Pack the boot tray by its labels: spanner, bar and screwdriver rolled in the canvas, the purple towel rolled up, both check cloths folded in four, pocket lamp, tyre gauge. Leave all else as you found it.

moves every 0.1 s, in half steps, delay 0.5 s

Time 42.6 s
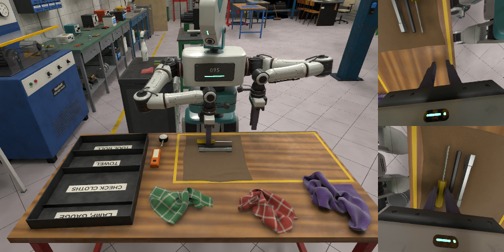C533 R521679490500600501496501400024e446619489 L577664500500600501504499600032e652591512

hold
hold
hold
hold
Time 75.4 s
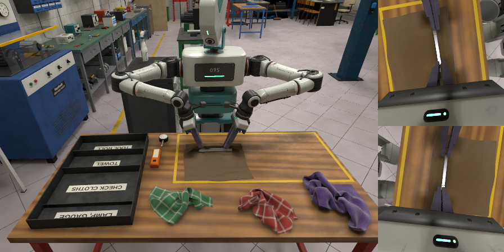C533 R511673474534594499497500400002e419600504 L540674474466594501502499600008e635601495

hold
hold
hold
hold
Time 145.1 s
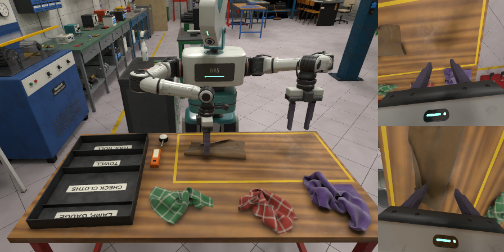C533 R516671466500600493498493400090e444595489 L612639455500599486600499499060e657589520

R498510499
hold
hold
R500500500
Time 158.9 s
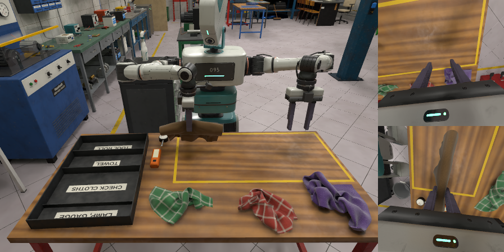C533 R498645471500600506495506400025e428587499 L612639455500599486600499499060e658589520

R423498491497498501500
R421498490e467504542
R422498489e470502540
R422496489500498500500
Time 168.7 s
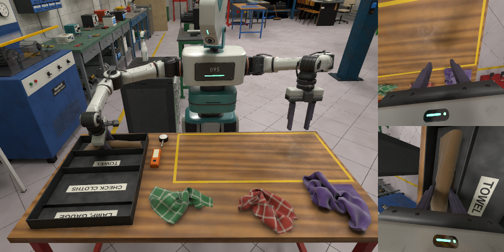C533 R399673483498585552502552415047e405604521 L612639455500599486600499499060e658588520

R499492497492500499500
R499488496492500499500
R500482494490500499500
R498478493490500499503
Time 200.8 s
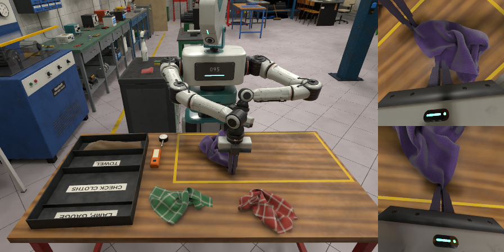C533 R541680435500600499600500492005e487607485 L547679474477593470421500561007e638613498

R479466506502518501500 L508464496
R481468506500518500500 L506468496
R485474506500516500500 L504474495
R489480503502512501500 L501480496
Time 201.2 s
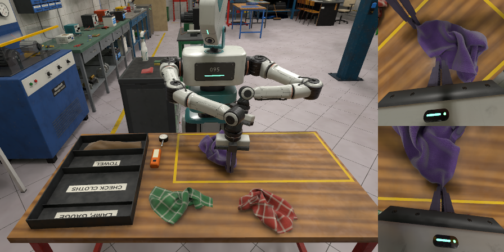C533 R539677435500600499599500487005e483605485 L547676474477593471420500561006e639611498

R494488500502508501500
L500498500
hold
R500502500
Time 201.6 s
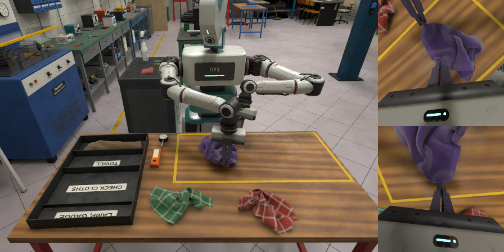C533 R535668436500600499596500472005e477601484 L549667473477593470421500561006e640607498

hold
hold
R497496501 L501496498
R495492503 L503492497
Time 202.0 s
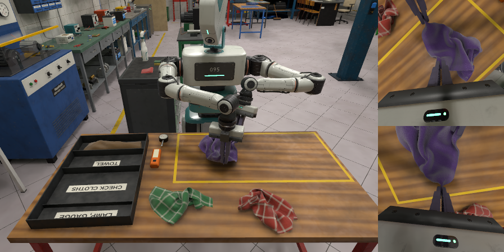C533 R533665437500600500594500467005e475600484 L549664472477593470421500561006e640606498

R491486503 L503486497
R489484503 L503484497
R482478504500508500500 L502480494500504500500
R475474506503516499500 L503474492502508501500
R467468510505524497500 L501468490502514501500
R462464513508532496500 L499464489501518498500
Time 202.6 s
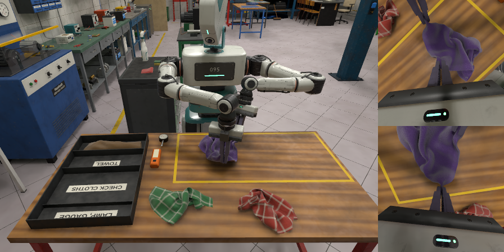C533 R533665437500600500594500467005e475599484 L549664472477593470421500561006e640606498

R463460515508534496500 L497464489501522498500
R467462516508534496500 L497464489501522498500
R472464514504532495500 L501464485499520497500e500480500
R477464511498528493500 L501464484495518496500e498476499
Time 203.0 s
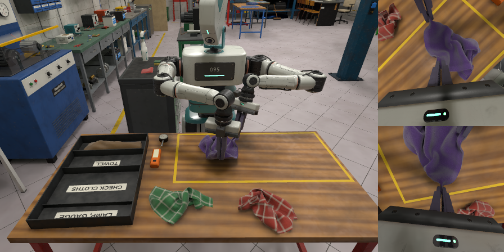C533 R529660438500600500592500461005e470597484 L550659471476593472422499563006e641604499

R479464512494526492500 L501466484493518496495
R480464515495526490500 L502466482493518496500
R480462515495526490500 L504464482493520496500
R481462513495526490500 L503464484492520493500
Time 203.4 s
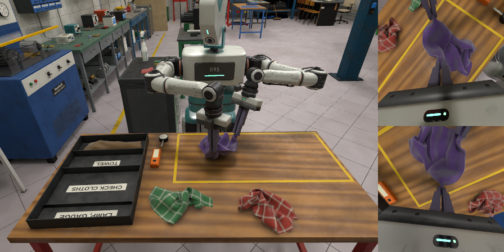C533 R521652441504600504580499440005e461594485 L549651469473593476433500574006e642600499

R481464513496524492500 L503466484492518493500
R483464513496524492500 L503466484494520494500
R485462514495524490500 L503464484493520496500
R485464514495524490500 L503464484491520495500
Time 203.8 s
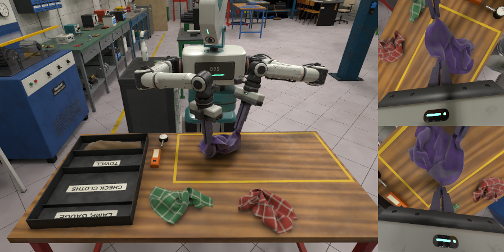C533 R516644444511599500565493425005e450591488 L550643465473593476444505583005e641596499

R485464512496524492500 L503464486491520495500
R489462509496524492500 L501464484491520495500
R489462509496522492500 L503464484494518494500
R489462507496520492500 L503462486494518494500
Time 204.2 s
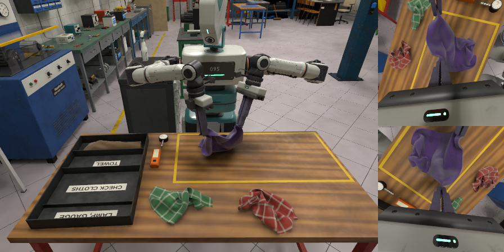C533 R513637446516599494552486415005e440588491 L550636462473593475456511589003e640593498

R492462504496520492500 L500462487493518496500
R496464501494520494500 L500462487491516495500
R497462497489514494500 L501460485489510496500
R497458495484508497500 L501458485484506497500
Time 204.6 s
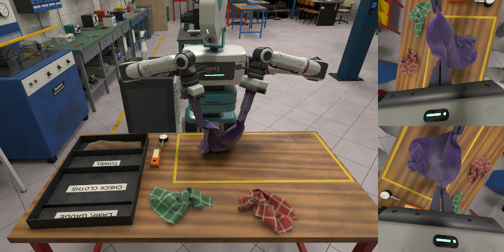C533 R509627449521597486532479407005e434585496 L551627458473592473473519594003e639590498

R496458492482504496500 L499456483482504498500
R497456491482504496500 L500456481482504498500
R497456491482504496500 L500454481482504498500
R499454489482504498500 L501452484482502498500
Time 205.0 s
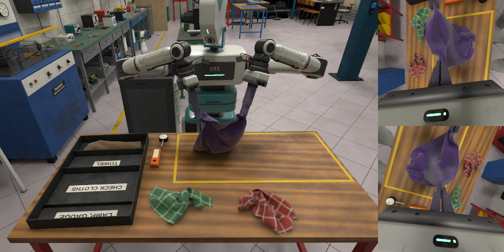C533 R508619450524595478516474405005e430582499 L551619456473592472486525596003e636586497

R499454491482506498500 L501452484484502499500
R499454491482506498500 L502454482484504499500
R499452491482504498500 L502454482482504496500e497478509
R499452489484504497500e497482514 L501454484482502498500
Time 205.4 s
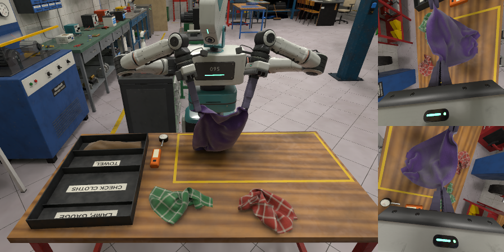C533 R507610449525591466511462408005e428579501 L551610452473589462491537593003e635583498

R499454491484504497500 L499454485484502499500
R497456491484504497500 L498456487484502499500
R497458491484502497500 L498458487484504497500
R497460491486502497500 L500458487486504497500
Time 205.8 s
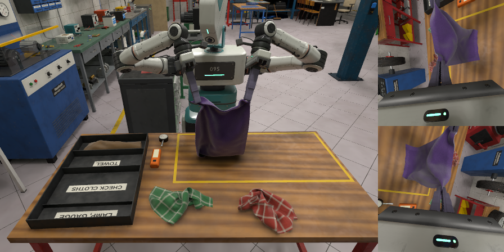C533 R507600447525585453507450414005e427576503 L552599448473583452494548587003e635579499

R499464491485504499500 L502462488485502499500
R501466492485504499500 L502466488485502499500
R500470494488504498500 L501470490486502497500
R498474493488502498500 L501474492488502498500
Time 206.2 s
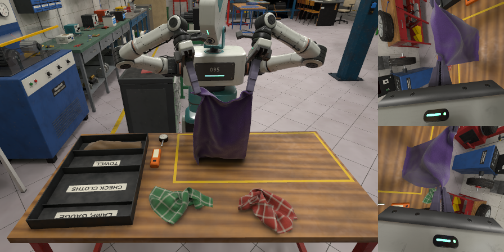C533 R506591445525579444504441419005e426572506 L552590445474578443496558581003e634575500

R500478494488502498500 L501480492490502499500
R499484496490502499500 L502486494490502499500
R501492498494502498500 L501492496
hold
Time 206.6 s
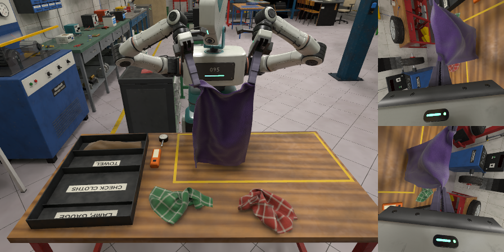C533 R506581443525571434501432427005e426570507 L552581442473571435499567574003e634572501

hold
hold
hold
hold
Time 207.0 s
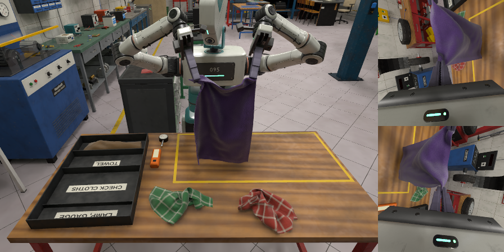C533 R506577442524566429499427432005e426569508 L552577441473566430500572569003e634572502

hold
hold
hold
hold
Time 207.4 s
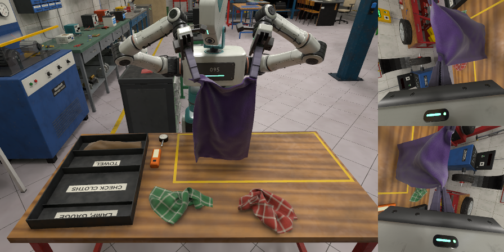C533 R506576442524565428498426433005e426569508 L552576440473565429501574568003e634572502

hold
hold
hold
hold
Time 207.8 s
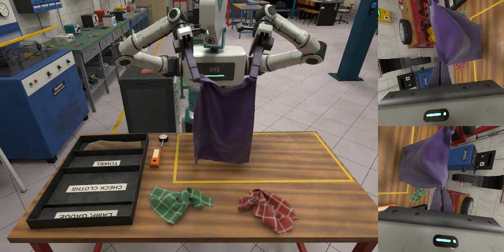C533 R506576442524565428498426433005e426569508 L552576440473565429501574568003e634572502

hold
hold
hold
hold
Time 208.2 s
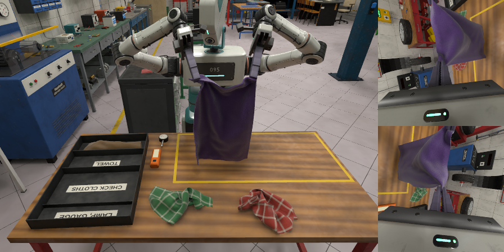C533 R506577442524565428498426433005e426569508 L552576440473565429501574568003e634572502

hold
hold
hold
hold
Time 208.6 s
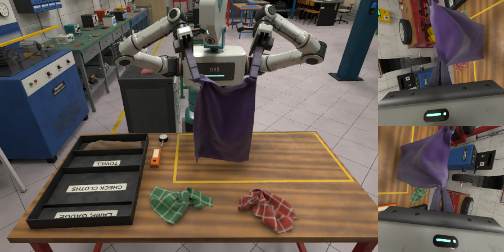C533 R506577442524565428498426433005e426569508 L552576440473565429501574568003e634572502

hold
hold
hold
hold
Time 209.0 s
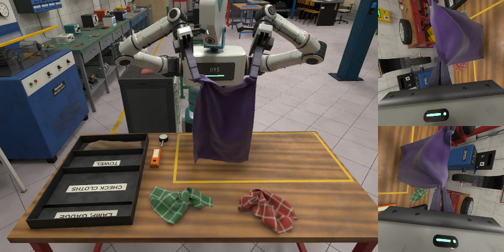C533 R506577442524565428498426433005e426569508 L552576440473565429501574568003e634572502

R499498489 L501500490
R497498478 L503500478
R496502469 L504502470
R494502460 L502500463
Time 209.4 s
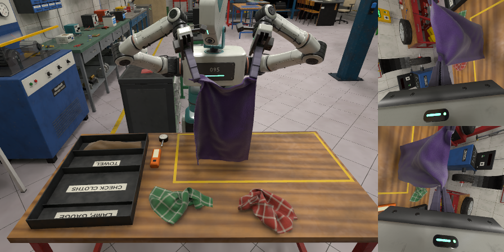C533 R506577442524565428498426433005e426569508 L552576440473565429501574568003e634572502

R494502454 L503500454
R494502449 L504500449
R492502447 L507502448
R493500445 L507502448
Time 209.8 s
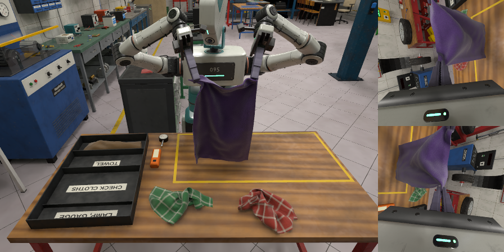C533 R505576438524565428498426433005e426570507 L553576437473565429501574568003e633572501

R492500447 L505500447
R491500451 L504500449
R490500454 L503502454498502499500
R492500460 L501502460
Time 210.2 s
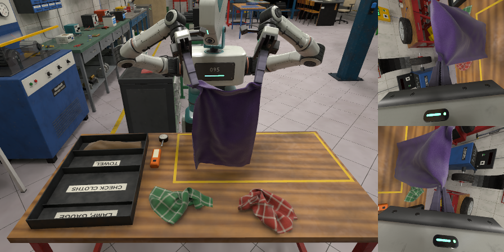C533 R504577428524565428498426432005e429571505 L553576427473566430501573568003e631573499

R496500469 L502500469
R497498478 L503500478
R499498489
L503500497
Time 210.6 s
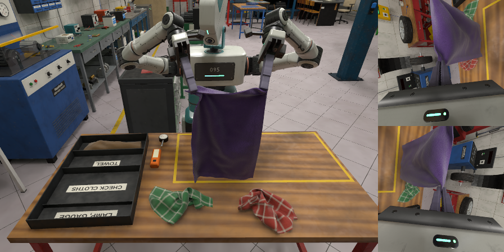C533 R502577417524565428498426432005e432572502 L555577416473566430501573568003e628574496

hold
L500500500
hold
hold
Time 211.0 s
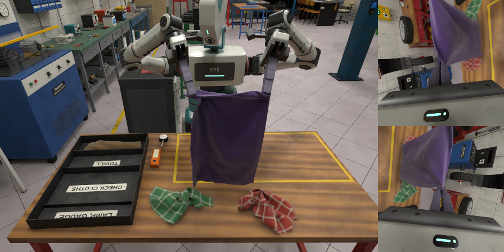C533 R501577411524565428498426433005e435573499 L555577410473565429502574568003e625575494

hold
hold
hold
hold
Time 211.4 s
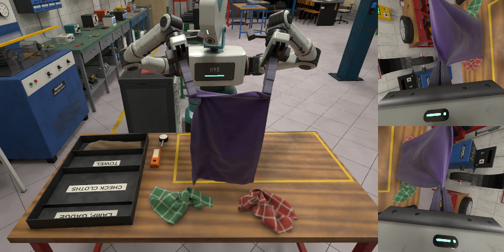C533 R501577410524565428498426433005e436573499 L555577409473565429502574567003e625575494

hold
hold
hold
hold
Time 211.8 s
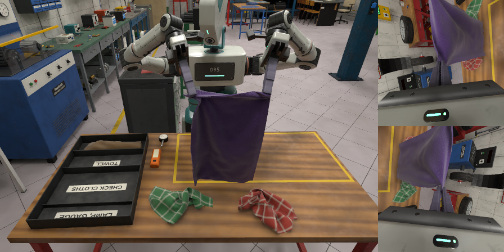C533 R501577410524565428498426433005e435573499 L555577409473565429502574567003e625575494

hold
hold
hold
hold
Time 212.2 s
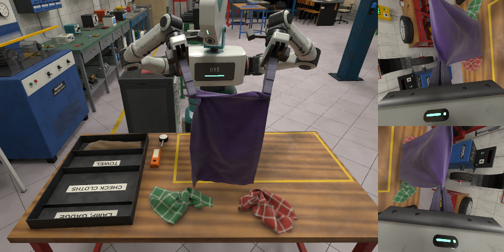C533 R501577410524565428498426433005e435573499 L555577409473565429502574567003e625575494

hold
hold
hold
hold
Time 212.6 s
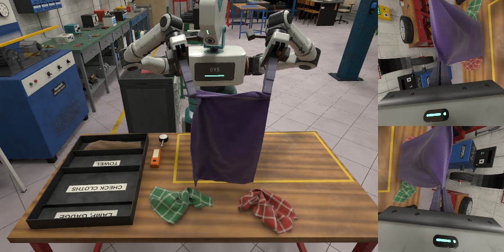C533 R501577410524565428498426433005e435573499 L555577409473565429502574567003e625575494

hold
hold
hold
hold
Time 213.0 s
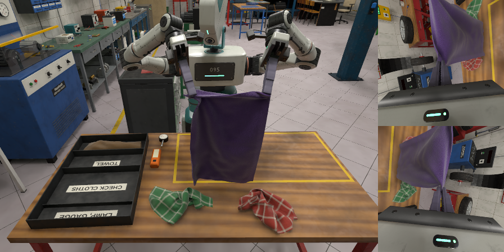C533 R501577410524565428498426433005e435573499 L555577409473565429502574567003e625575494

hold
hold
hold
hold
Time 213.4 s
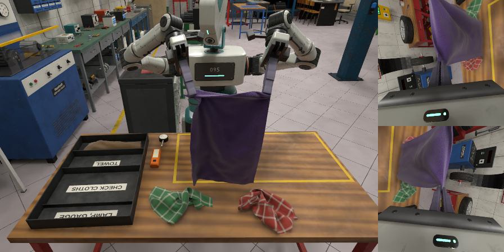C533 R501577410524565428498426433005e435573499 L555577409473565429502574567003e625575494

hold
hold
hold
hold
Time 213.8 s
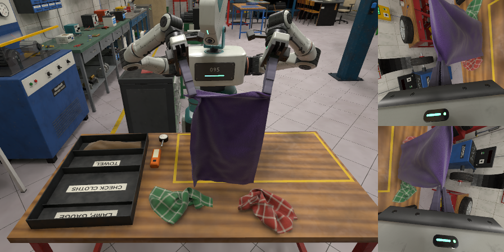C533 R501577410524565428498426433005e435573499 L555577409473565429502574567003e625575494

R499506502 L501504503
R499512504502498501500 L503512505502500501500
R500516506 L504518508
R501520509504500499500 L503522509504498499500
R501524509 L502526513
R499528510504500499500 L502528513504500499500
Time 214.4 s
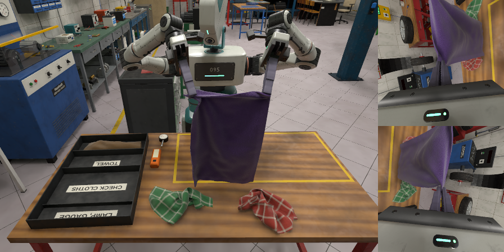C533 R501577410524565428498426433005e435573499 L555577409473565429502574567003e625575494

R500528513506500500500 L501528515506500500500
R501528515506500500500 L501528517507500498500
R501530517506500500500 L502530520507500498500
R500532519506500500500e490502505 L501530522508500501500
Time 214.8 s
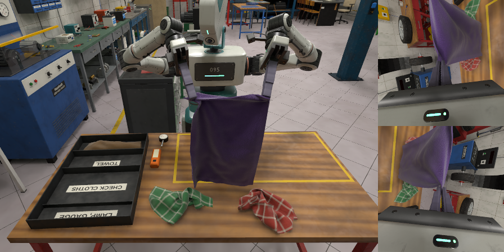C533 R502581412525566429499427431005e434574499 L555581411473566430501573569003e626576495

R499532521508500501500 L502532526508500501500
R499532527511500499500 L500536532509500499500
R499536534513500500500 L501538534511500497500
R499536535513500500500 L501540536513500498500
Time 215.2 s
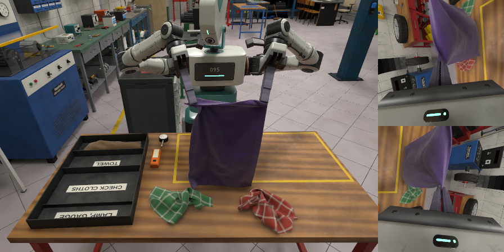C533 R502587414525569432498430429005e432576500 L556587414473569433501570572003e629579495

R500538538513500500500 L502540539515500501500
R501540542515500499500 L503542541515500501500e515504507
R502544545517500499500 L502544545515500499500
R501544547516500501500 L501546547515500499500
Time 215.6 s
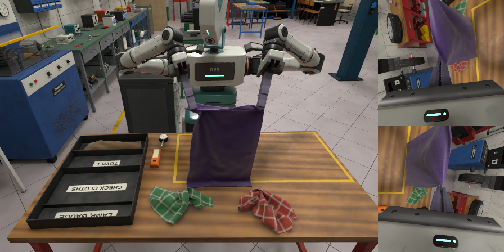C533 R502594419525573436499434424005e430578501 L556594420473573437501566575003e632581496

R501544549516500501500 L501548549517500499500
R499546552517500499500 L502546551519500500500
R499546552517500499500 L503546554520500498500
R501544553519500500500 L502544556518500497500
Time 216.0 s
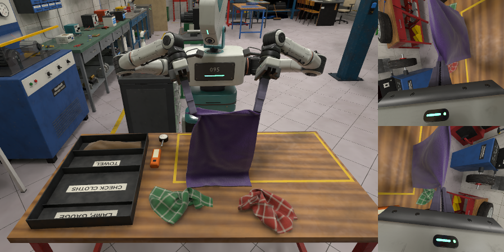C533 R502602428525578443498442419005e426580502 L556603428473579444501558581003e635583497

R502544556521500501500 L501544555518500497500
R501546559519500500500 L503544554519500500500
R499546559519500500500 L501544555521502501500
R500546557522500499500 L500544557522502499500
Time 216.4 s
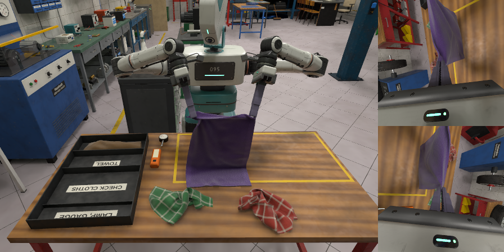C533 R502611437525584452499450413005e423583503 L556612438473584453501549587003e638586498

R502546556522500499500 L501546555520500498500
R501546555519500500500 L502546556519500500500
R501544555519500500500 L503544554519500500500
R501542553519500500500 L502542551520500498500
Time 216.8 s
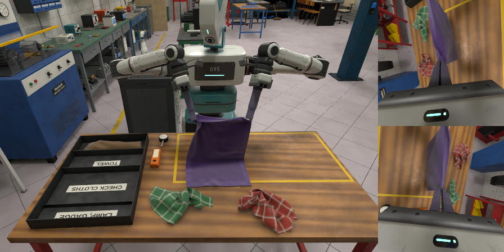C533 R503621449525589463498462407005e421586505 L556622450474590464501538593003e641589500

R500540551521500501500 L501540547520500498500
R500538551521500501500e495510503 L502538545519500500500e504510506
R501536547519498500500e494508504 L502536545519500500500
R502532545517500499500 L500534544517500499500
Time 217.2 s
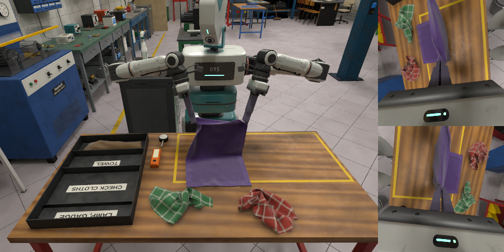C533 R503632463526594478498477403005e418590506 L556633464474594479502522597003e643593501

R500534544519500500500 L501536542520500498500
R500536544520500498500 L501538542520500498500
R500538544520500498500 L501538542519500500500
R502538545521500501500 L502536545521500501500
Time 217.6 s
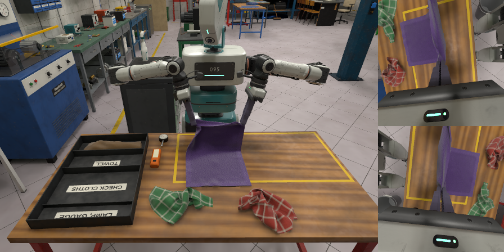C533 R503640473526596490498490401005e417593506 L557641473474596491502510599003e644597502

R502534543521500501500 L502536543522500499500
R501532540522500499500 L501534540522502499500
R498530537522500499500 L498528537519502500500
R497528533519500500500 L499524534517500499500
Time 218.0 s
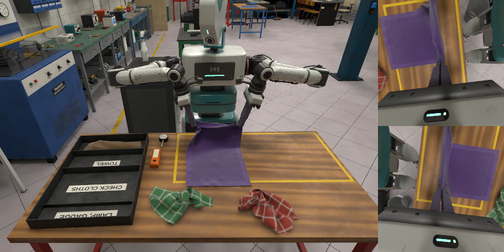C533 R503649484526596505498505400005e416597507 L557650484475597506502494600003e645600502

R498522525516500501500 L501520528517500499500
R500514519513500500500 L499514521515500501500
R501506511509498499500 L501506511508500501500
L501502504
